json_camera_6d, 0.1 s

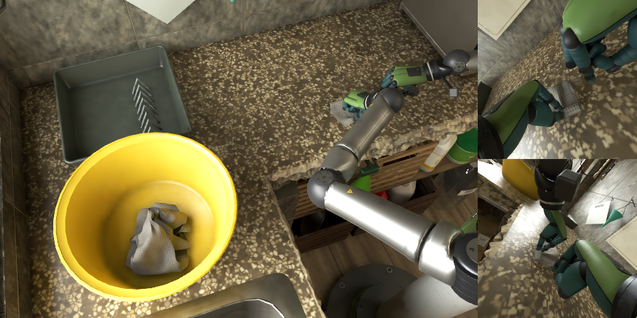R 472 -198 1305, -37 48 80, -93 -18 -32, 0, tips 22 44 81, 17 48 125, 6 43 74, -10 41 67, -22 39 60. L 383 -145 1317, 0 51 86, 39 79 -47, 0, tips 14 -37 126, 17 -51 126, 6 -44 67, -10 -41 61, -22 -40 55. Camera 1073, -1 -52 -86
{"right": {"position": [0.472, -0.198, 1.305], "rotation": [0.008, 0.861, -0.509, -0.931, -0.180, -0.318], "gripper": 0.000, "thumb": [0.022, 0.044, 0.081], "index": [0.017, 0.048, 0.125], "middle": [0.006, 0.043, 0.074], "ring": [-0.010, 0.041, 0.067], "little": [-0.022, 0.039, 0.060]}, "left": {"position": [0.383, -0.145, 1.317], "rotation": [0.921, -0.336, 0.198, 0.390, 0.790, -0.473], "gripper": 0.000, "thumb": [0.014, -0.037, 0.126], "index": [0.017, -0.051, 0.126], "middle": [0.006, -0.044, 0.067], "ring": [-0.010, -0.041, 0.061], "little": [-0.022, -0.040, 0.055]}}

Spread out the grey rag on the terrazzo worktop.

{"right": {"position": [0.444, -0.193, 1.318], "rotation": [0.007, 0.861, -0.508, -0.931, -0.180, -0.318], "gripper": 0.000, "thumb": [0.022, 0.044, 0.081], "index": [0.017, 0.047, 0.125], "middle": [0.006, 0.043, 0.074], "ring": [-0.010, 0.041, 0.067], "little": [-0.022, 0.039, 0.061]}, "left": {"position": [0.383, -0.145, 1.317], "rotation": [0.921, -0.336, 0.197, 0.390, 0.790, -0.473], "gripper": 0.000, "thumb": [0.016, -0.048, 0.123], "index": [0.018, -0.044, 0.123], "middle": [0.006, -0.044, 0.067], "ring": [-0.010, -0.041, 0.061], "little": [-0.022, -0.040, 0.055]}}
